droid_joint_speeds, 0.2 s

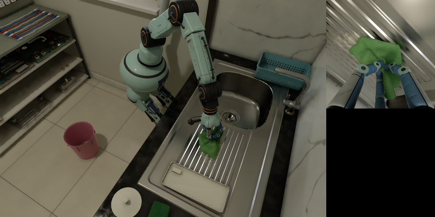R joints 37 33 89 9 32 -142, 480 -382 852, 24 -21 -95, -14 96 -25, 6, tips 0 0 146, -1 16 144, -16 6 142. Torso joints 182. Base. Camera 543 -959 1714, -31 56 -77, 88 47 -1

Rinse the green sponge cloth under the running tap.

[-0.19, -0.04, 0.05, -0.16, -0.02, 0.31, 0.90, 0.000, 0.000, 0.000, 0.000, 0.000, 0.000, 0.000, 0.000, 0.000, 0.000, 0.000, 0.000, 0.00]
